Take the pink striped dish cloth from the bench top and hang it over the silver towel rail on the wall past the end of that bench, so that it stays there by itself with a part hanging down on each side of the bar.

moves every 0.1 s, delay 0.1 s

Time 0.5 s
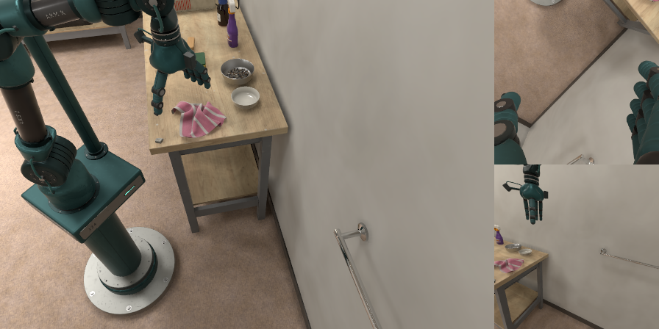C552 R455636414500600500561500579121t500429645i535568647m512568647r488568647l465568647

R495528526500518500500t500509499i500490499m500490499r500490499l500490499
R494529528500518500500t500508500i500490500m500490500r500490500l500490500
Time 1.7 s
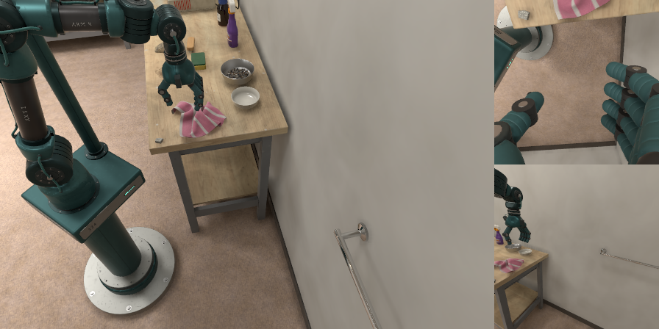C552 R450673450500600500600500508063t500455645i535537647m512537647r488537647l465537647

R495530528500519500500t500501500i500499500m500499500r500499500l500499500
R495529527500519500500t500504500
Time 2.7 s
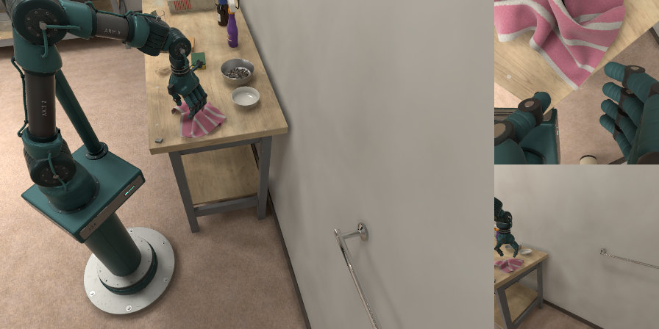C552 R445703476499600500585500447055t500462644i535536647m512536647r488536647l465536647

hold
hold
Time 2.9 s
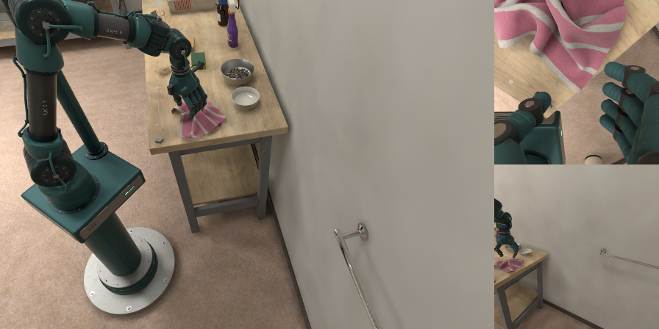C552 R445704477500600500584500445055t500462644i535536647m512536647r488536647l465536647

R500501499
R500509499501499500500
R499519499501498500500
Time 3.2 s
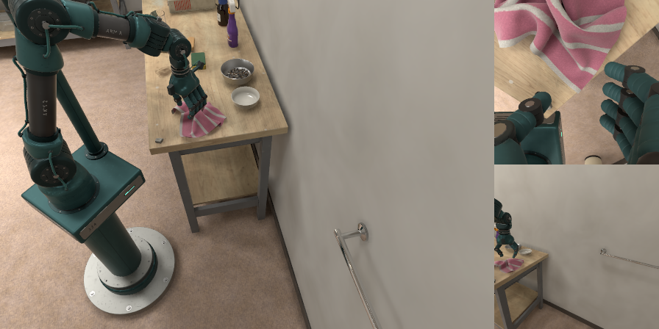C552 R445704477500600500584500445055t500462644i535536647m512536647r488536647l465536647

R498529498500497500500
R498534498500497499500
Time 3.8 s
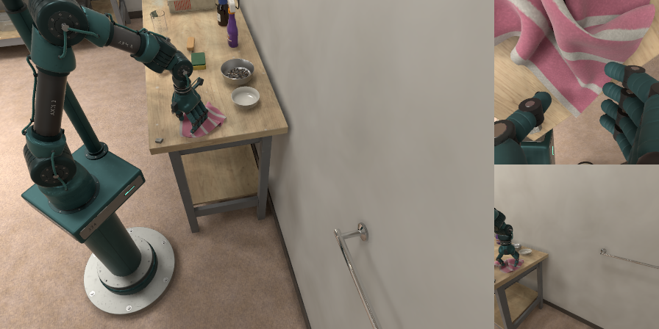C552 R444724476500600500587500451055t500462644i535536647m512536647r488536647l465536647

R499521500
R500515500
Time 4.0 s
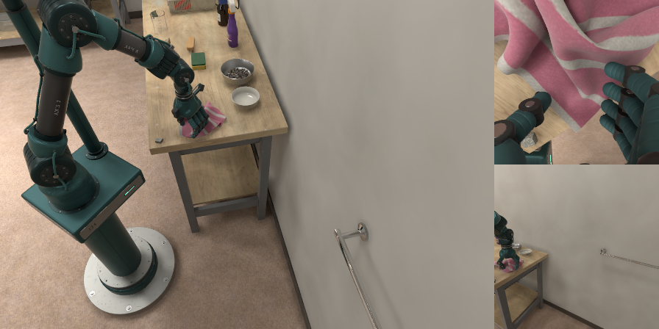C552 R444730476500600500587500451055t500462644i535536647m512536647r488536647l465536647

R500507500
hold
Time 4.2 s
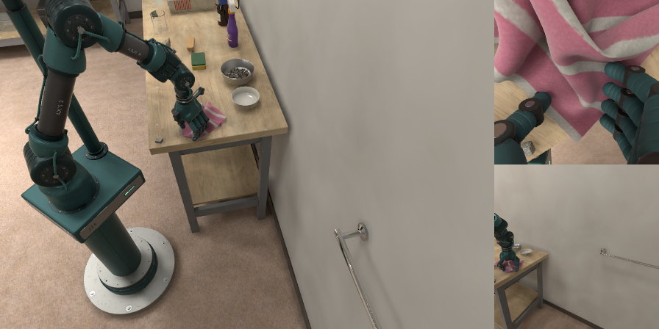C552 R444733476500600500587500451055t500462644i535536646m512536646r488536646l465536647

hold
Rt500499500
Rt500501500i500499500m500499500r500499500l500499500
Rt500505500i500496500m500496500r500496500l500496500
Ri500495500m500495500l500495500
Rr500496500l500495500
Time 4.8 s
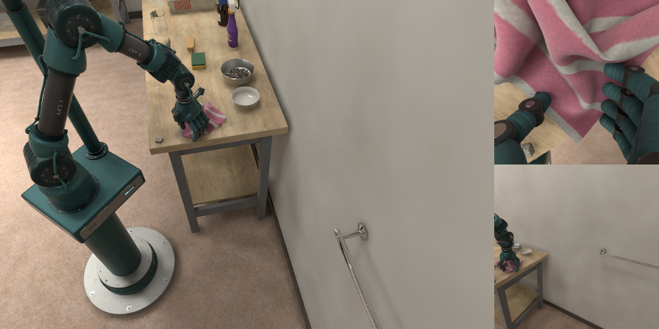C552 R444733476500600500587500451054t500463644i535535646m512535646r488535646l465535647

Rt500505500i500495500m500495500r500496500l500495500
Rt500505500i500495500m500495500r500496500l500495500
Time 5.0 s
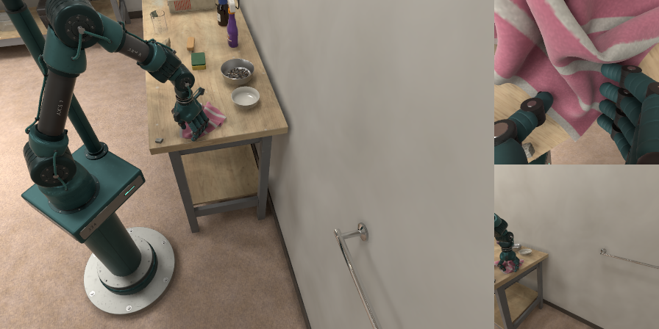C552 R444733476500600500587500451049t500465644i535532646m512532646r488533646l465532647

Rt500505500i500495500r500496501l500495500
Rt500505500i500495500m500495500r500496501l500495500
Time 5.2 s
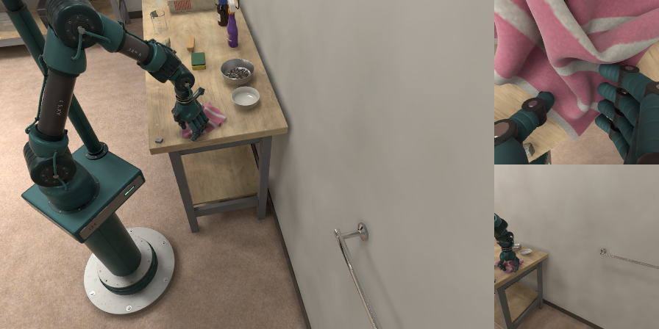C552 R444733476500600500587500451046t500466644i535530646m512530646r488531646l465529647

Rt500505500i500495500m500495500r500496500l500495500
Rt500505500i500495500r500495500l500495500
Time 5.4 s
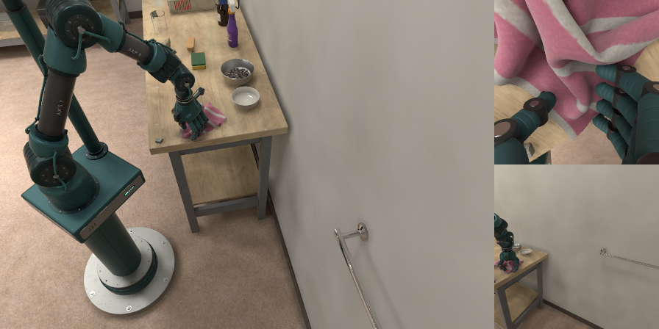C552 R444733476500600500587500451042t500468645i535527646m512527646r488530646l465526647

Rt500505500i500495500m500495500r500495500l500495500
Rt500505500i500495500m500495500r500496500l500495500
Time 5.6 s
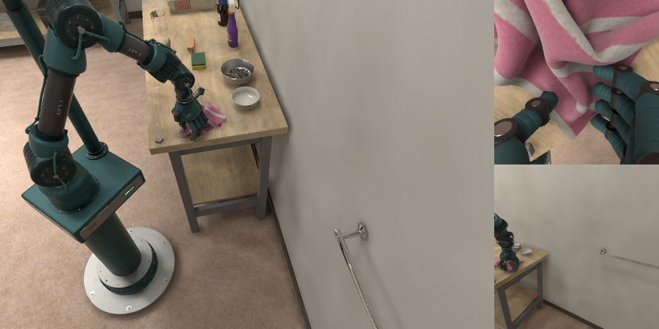C552 R444733476500600500587500451038t500470645i535524646m512524646r488528646l465523647

R500503499t500505500i500495500r500496500l500495500
Rt500505500i500495500m500495500r500496500l500495500
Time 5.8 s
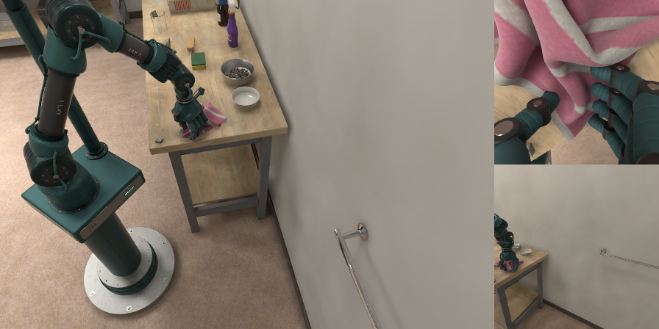C552 R444733476500600500587500451033t500472645i535521646m512522646r488525646l465521647

Rt500505500i500495500m500496500r500496500l500495500
Rt500505500i500495500m500496500r500496500l500495500
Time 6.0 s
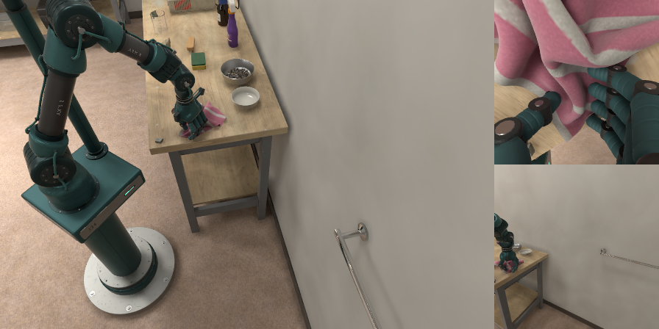C552 R444733476500600500587500451030t500473645i535518646m512520646r488523646l465518647

Rt500505500i500495500m500495500r500496501l500495500
Rt500505500i500495500r500496501l500495500
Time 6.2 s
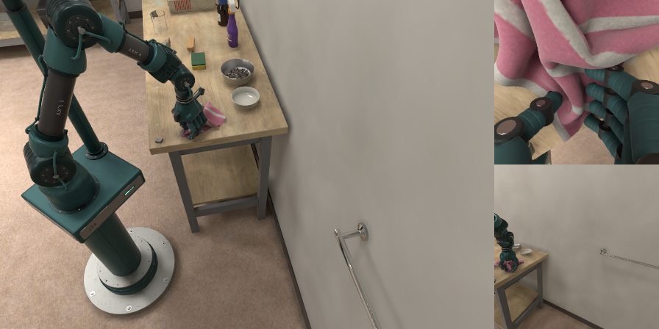C552 R444733476500600501587500451025t500475644i535516646m512517646r488521646l465515647

Rt500505500i500495500m500496500r500496500l500495500
Rt500505500i500495500m500495500r500495500l500495500
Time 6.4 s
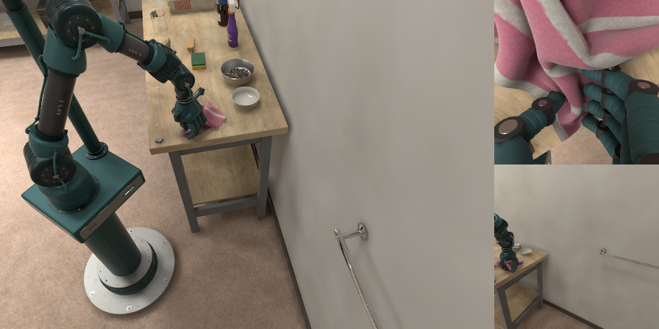C552 R444733476500600500587500451021t500477644i535513647m512515646r488519646l465512647

Rt500505500i500495500r500496500l500495500
Rt500505500i500495500m500495500r500496500l500495500
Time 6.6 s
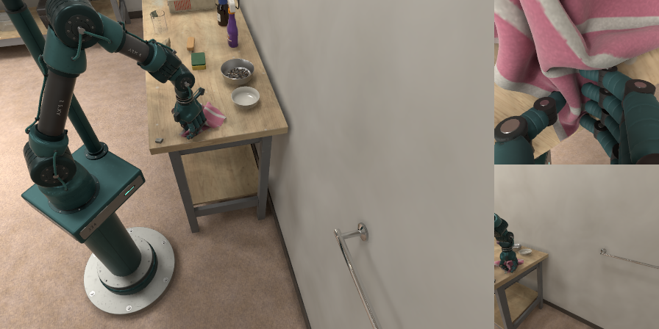C552 R444733476500600500587500451017t500479644i535510647m512512646r488516646l465510647

Rt500505500i500495500m500495500r500496500l500494500
Rt500505500i500495500m500495500r500496501l500494500
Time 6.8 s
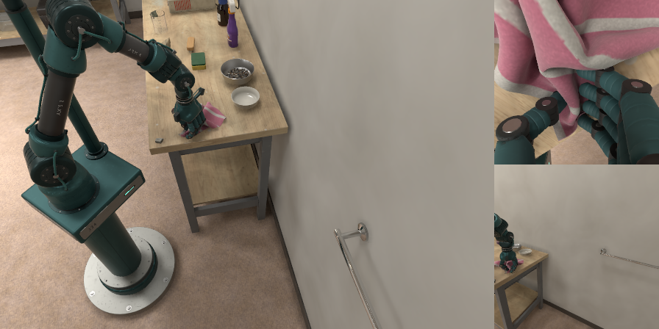C552 R444733476500600500587500451012t500481644i535508647m512510646r488514646l465507647

Rt500505500i500495500m500495500r500496501l500495500
Ri500495500m500495500r500496500
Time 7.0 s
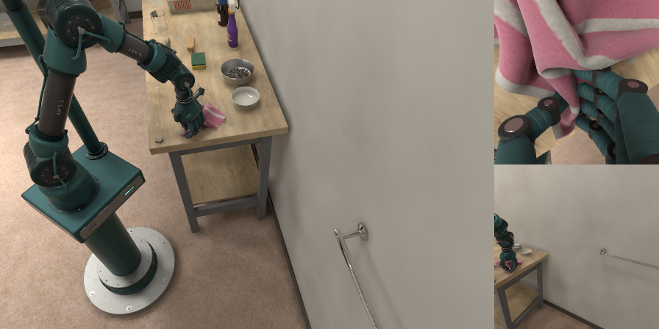C552 R444733476500600500587500451007t500484644i535505647m512507647r488512646l465504647

Rt500504500m500495500r500495500
Rt500504500m500496500r500495500
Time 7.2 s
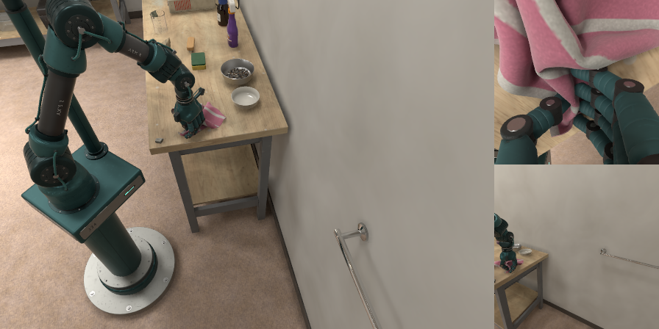C552 R444733476500600500587500451002t500486644i535502647m512504647r488509646l465501647

Rt500504500
Rt500504500r500496500l500499500
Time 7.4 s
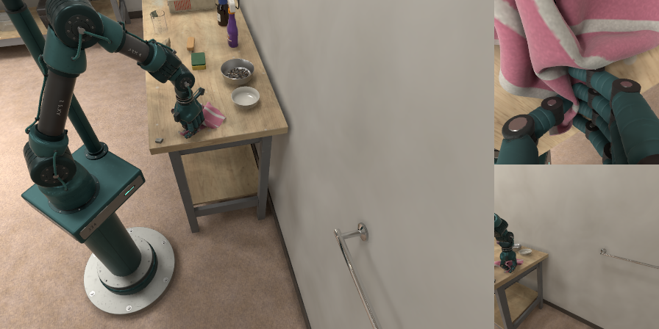C552 R444733476500600500587500451000t500487644i535500647m512502647r488506646l465501647

Rt500499500r500495500
Rt500502499i500499500m500498499r500499500l500499499
Rt500514494i500495497m500493497r500496498l500494497
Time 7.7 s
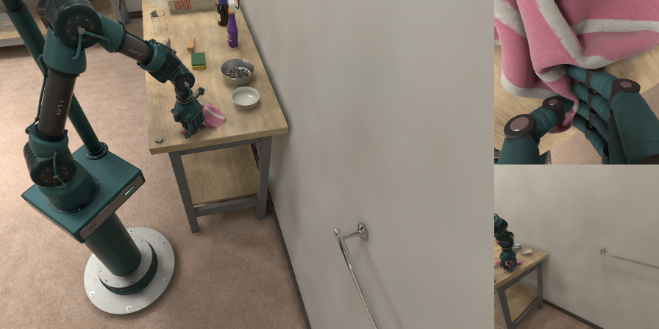C552 R444733476500600500587500451000t500488645i535500647m512502647r488503647l465500647

Rt500524487i500491495m500489495r500492495l500491495
Rt500529483i500489494m500487493r500490494l500489494
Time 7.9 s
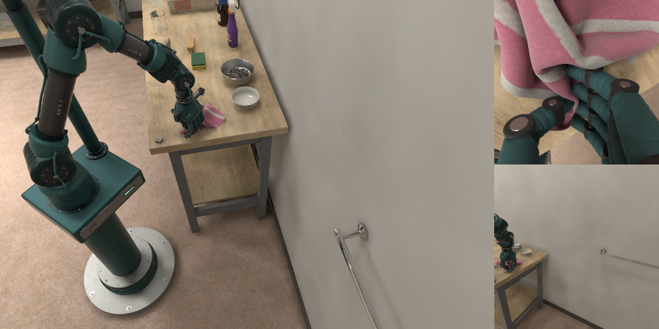C552 R444733476500600500587500451000t500489644i535498645m512502647r488503646l465497645

R500502500
Rt500526484i500496498l500496498
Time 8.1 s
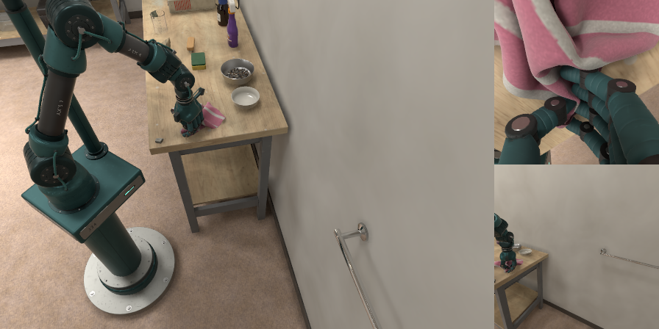C552 R444733476500600500587500451000t500491643i535491642m512503647r488504646l465491642

R500501500m500486494r500489495l500499500
R500499500
R503491499
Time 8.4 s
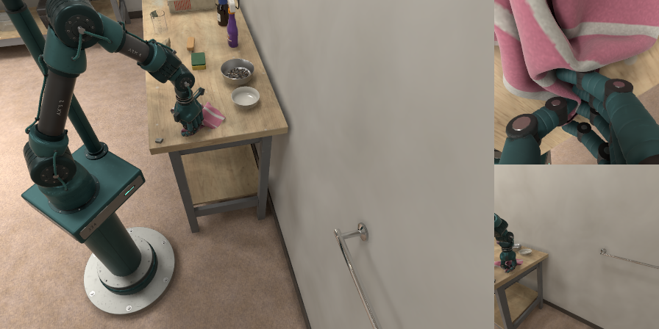C552 R444733476500600500587500451000t500492643i535489641m512503647r488504646l465489641

R506479499500501500500
R510466500500502500500
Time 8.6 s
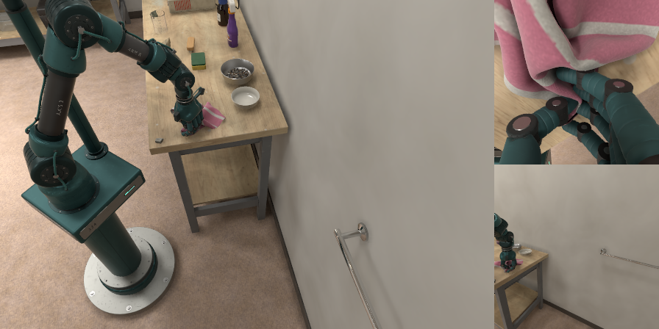C552 R445732476500600500587500451000t500492643i535489641m512504647r488505646l465489641

R512457500500503500500
R514451499500504500500
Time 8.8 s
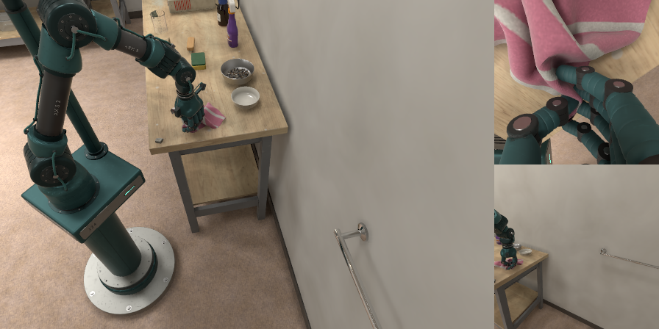C552 R447725476500600500587500450000t500493643i535489641m512504647r488505646l465489641

R515447500500506500500
R516445500501507498500
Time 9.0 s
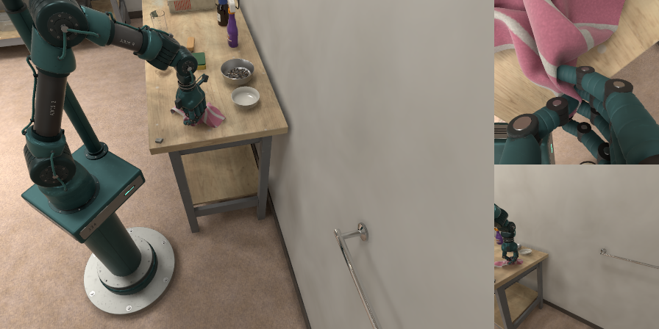C552 R450715475500600501585500448000t500493643i535489641m512504647r488505646l465489641

R516445499502507497500
R515446499503506495500
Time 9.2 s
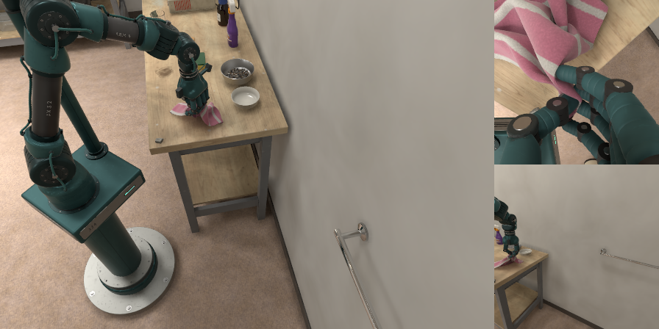C552 R453703475501600501582499443000t500493643i535489641m512504647r488505646l465489641

R515446499504506494500
R515446497504507494500
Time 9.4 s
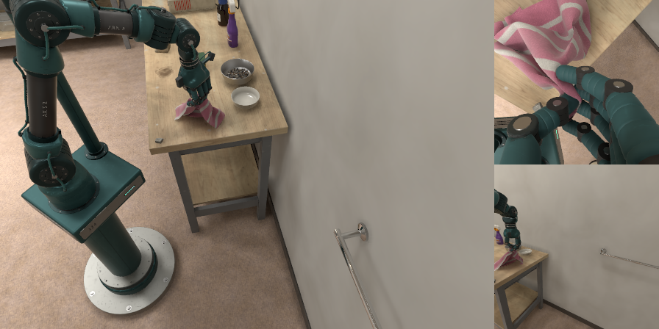C552 R456691475505600503580498439000t500493643i535489641m512504647r488505646l465489641

R516446494504508494500
R517448491503508494500
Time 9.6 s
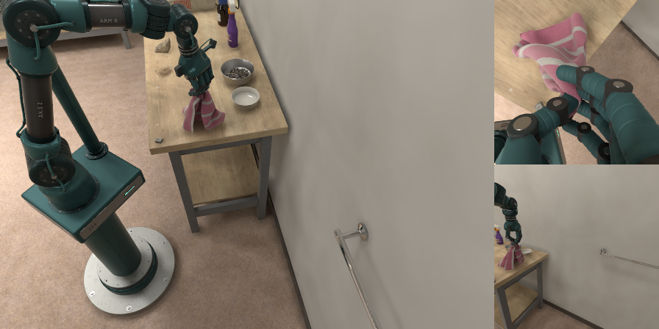C552 R460679474510599506576496435000t500493643i535489641m512504648r488505646l465489641

R519449488504509494500
R520451483504509494500
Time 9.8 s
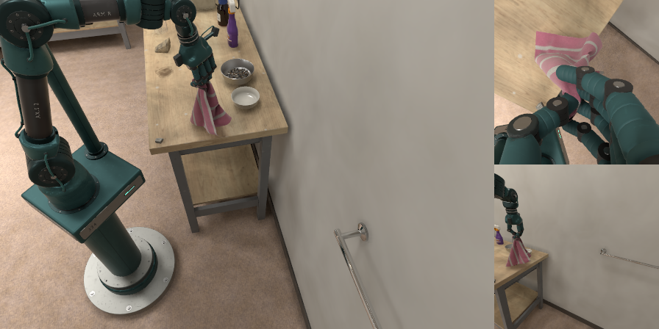C552 R463668473515599507572494431000t500493643i535489641m512504648r488505646l465489641

R521452478504510493500
R522456474503512493500
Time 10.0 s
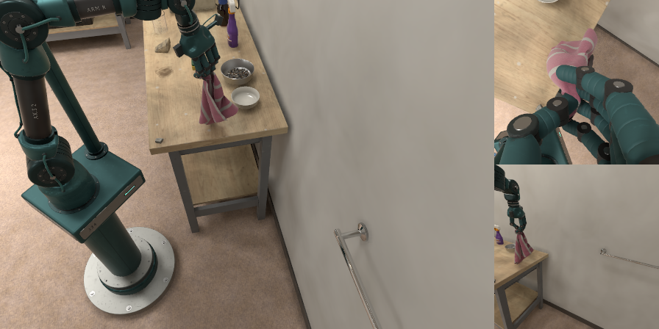C552 R468657469520598509567494426000t500493643i535489641m512504648r488505646l465489641

R522460470503513493500
R523464465503513493500
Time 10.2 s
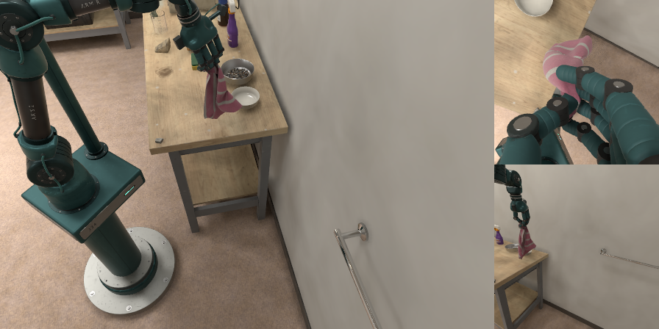C552 R472647463526596510560492420000t500493642i535489641m512504648r488505646l465489641

R523467460504513493500
R523472457503514493500
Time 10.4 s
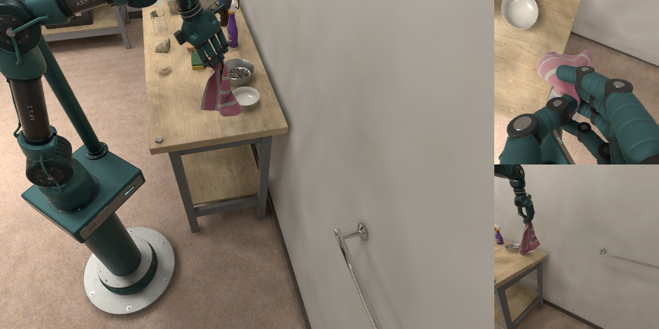C552 R477639456531594509551491415000t500493642i535489641m512505648r488505646l465489641

R523476455503514493500
R523480454503515493500
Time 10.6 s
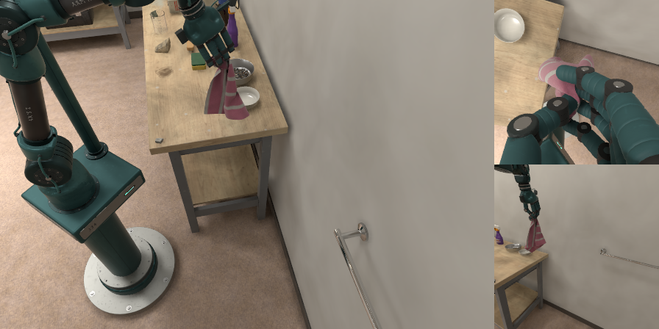C552 R482633447537593508542491410000t500494642i535489641m512505648r488505646l465489641

R522483452502515494500
R522485450502515494500t500522486
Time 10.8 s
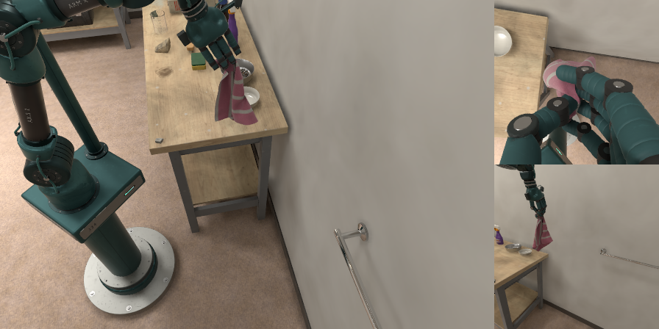C552 R486629437542590506532492405000t500494642i535489641m512505648r488505646l465489641

R522488450502514494500
R522488449501514494500
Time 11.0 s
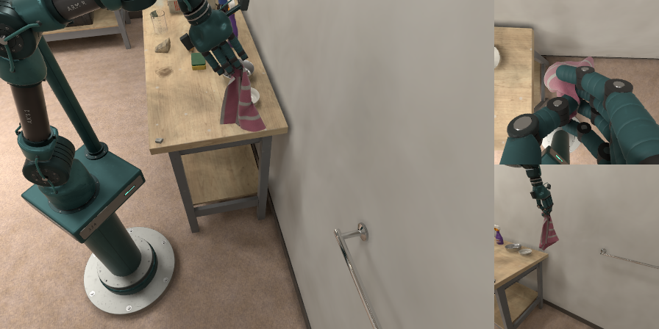C552 R491625426546589503521492402000t500494642i535489641m512505648r488505646l465489641

R522488450501514494500
R521488450501514494500
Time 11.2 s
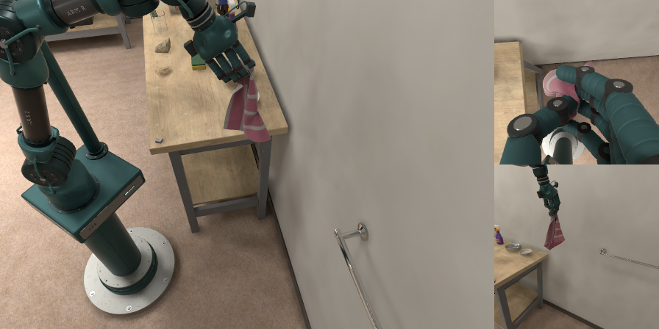C552 R495622415550586499510493401000t500494642i535489641m512505648r488506646l465489641

R521488450501514494500
R522488450501513494500
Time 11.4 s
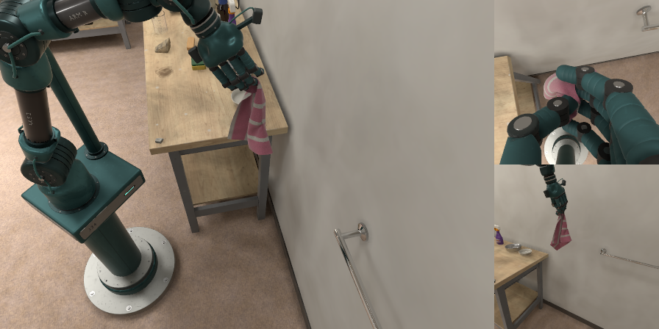C552 R500620404553584495500494400000t500494642i535489641m512505648r488506646l465489641

R522488451501512494500
R522488450501512493500
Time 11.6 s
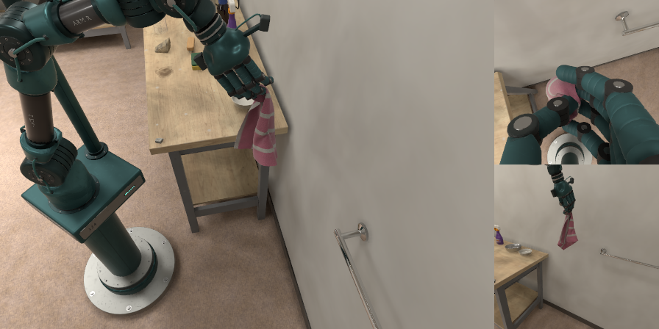C552 R504617393556582490490495401000t500494642i535489641m512505648r488506646l465489641

R522488450501512493500
R520489453501511494500
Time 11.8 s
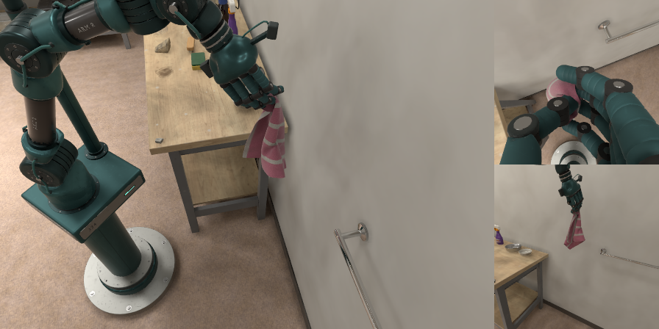C552 R508614382559580486481497402000t500494642i535489641m512505648r488506646l465489641

R519490458500510495500
R515491467500508495500
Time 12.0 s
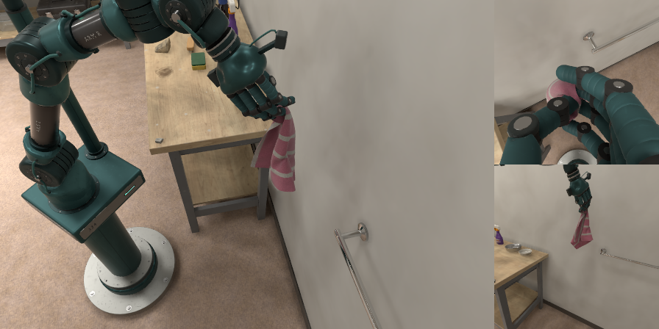C552 R513612371561577482473499404000t500494642i535489641m512505648r488506646l465489641

R512494474500506496500
R506496484
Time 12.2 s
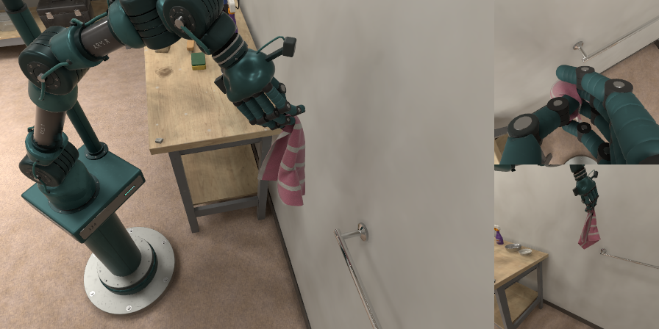C552 R516610364562575478467500406000t500494642i535489641m512505648r488506646l465489641

hold
hold
